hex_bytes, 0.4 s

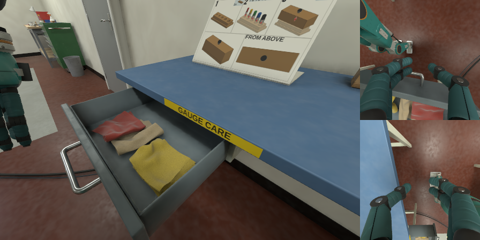R 399 47 -261, 0 100 1, -72 1 -69, 36, tips 0 -27 146, 12 26 146, -12 26 147. L -311 180 200, -5 95 -31, -72 18 67, 32, tips 0 25 146, 12 -24 146, -12 -24 146. Base. Head 46 36. Camera 1031, 0 58 81, 100 0 0

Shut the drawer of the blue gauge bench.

800800800800800800B5F8008008008008008008008008007C581EAB871F7CC7F8BF5800800800800800800800800800800800800800800
